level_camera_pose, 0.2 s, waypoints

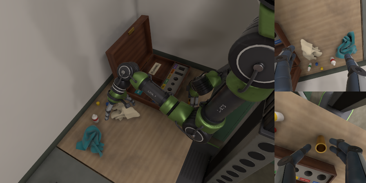R 281 925 640, 0 100 0, 0 0 -100, 48, tips 0 -33 146, 12 32 147, -12 32 147. L -112 784 498, 0 100 0, -81 0 -59, 126, tips 0 75 145, 12 -74 147, -12 -74 147. Base. Camera 983, -3 79 61, 100 3 0
R570731410500600500500500400048t500500500i500500500m500500500 L472696375500600500419500441126t500500500i500500500m500500500 B500500500

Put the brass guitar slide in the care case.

R570731410500600500500500400038t500505500i500495500m500495500
